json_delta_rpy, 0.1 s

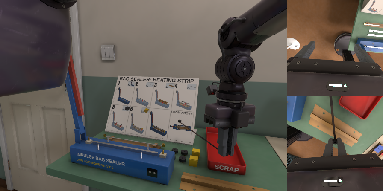R 346 -400 117, 0 0 -100, 57 -82 0, 12. L 494 288 347, 0 0 -100, 0 -100 0, 110. Base. Camera -130 -349 341, 92 33 -18, 34 -94 0

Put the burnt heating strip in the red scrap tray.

{"right": {"position": {"x": -0.3, "y": -2.3, "z": -0.4}, "rotation": {"roll": 0.0, "pitch": 0.1, "yaw": -2.9}, "grip": 0.00}}
